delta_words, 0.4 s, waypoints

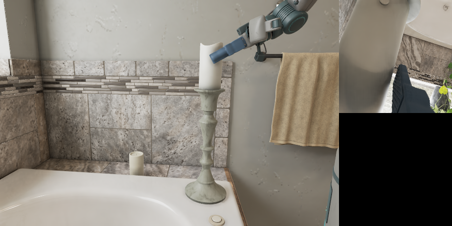R 144 -38 729, -87 48 8, -9 0 -100, 90. Camera 461, 0 19 98, 100 -1 0

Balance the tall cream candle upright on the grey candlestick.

R right 64 up 42 near 8
